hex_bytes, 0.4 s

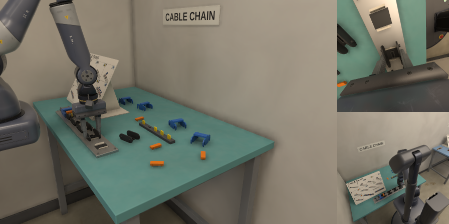R -287 383 845, 0 100 0, -80 0 -60, 41. Base. Camera 414, 0 33 94, 100 -1 0

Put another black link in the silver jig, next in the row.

7FF7FF7EF7FC8078037BA800800800
